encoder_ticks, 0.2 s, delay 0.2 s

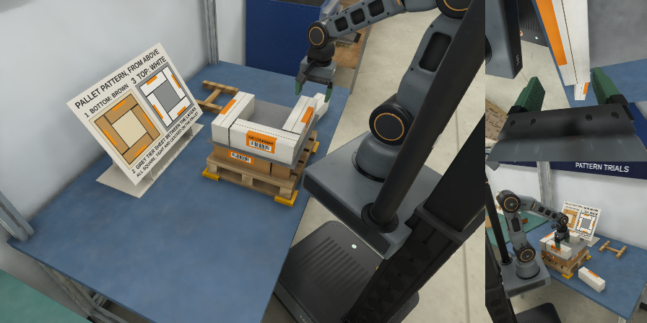R joints -7 -11 138 0 54 -110, 324 32 263, 0 0 -100, 89 45 0, 82. Torso joints 524. Base. Camera -220 715 791, 57 -43 -70, -60 -80 0
1971,1920,3614,2051,2660,797,82,524,0,0,2048

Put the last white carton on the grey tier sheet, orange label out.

2149,2041,3564,2045,2589,659,82,524,0,0,2048
